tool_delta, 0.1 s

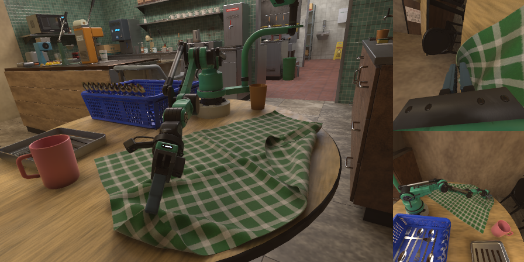R -85 227 283, -18 50 -85, -26 81 53, 6. Camera 278, -3 36 93, 100 8 0

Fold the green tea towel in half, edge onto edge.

R500500500500500500520
